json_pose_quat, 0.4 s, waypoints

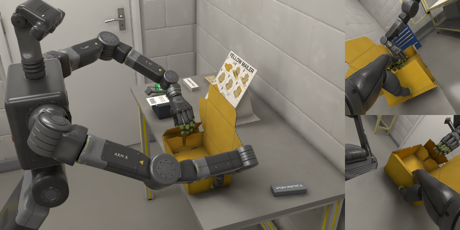R 533 -150 818, -3 5 -100, -40 91 6, 2, tips 21 54 117, 21 74 128, 2 66 126, -16 60 126, -31 93 108. L 494 117 913, 2 -38 -93, -4 92 -38, 69, tips 15 -3 124, 21 -87 126, 4 -87 125, -12 -88 122, -28 -88 109. Base. Camera 76 -1186 1802, 24 82 -51, 95 -30 -3
{"right": {"position": [0.533, -0.150, 0.818], "rotation": [0.008, 0.204, -0.978, -0.028], "gripper": 0.002, "thumb": [0.021, 0.054, 0.117], "index": [0.021, 0.074, 0.128], "middle": [0.002, 0.066, 0.126], "ring": [-0.016, 0.060, 0.126], "little": [-0.031, 0.093, 0.108]}, "left": {"position": [0.494, 0.117, 0.913], "rotation": [0.006, -0.023, 0.981, -0.193], "gripper": 0.069, "thumb": [0.015, -0.003, 0.124], "index": [0.021, -0.087, 0.126], "middle": [0.004, -0.087, 0.125], "ring": [-0.012, -0.088, 0.122], "little": [-0.028, -0.088, 0.109]}, "base": [0.000, 0.000, 0.000]}

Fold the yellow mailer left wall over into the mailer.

{"right": {"position": [0.531, -0.154, 0.803], "rotation": [0.007, 0.201, -0.979, -0.021], "gripper": 0.000, "thumb": [0.023, 0.079, 0.096], "index": [0.021, 0.071, 0.128], "middle": [0.003, 0.056, 0.124], "ring": [-0.015, 0.057, 0.125], "little": [-0.030, 0.095, 0.107]}, "left": {"position": [0.496, 0.091, 0.928], "rotation": [0.004, -0.024, 0.965, -0.261], "gripper": 0.064, "thumb": [0.015, -0.008, 0.124], "ring": [-0.012, -0.088, 0.121], "little": [-0.028, -0.090, 0.109]}}
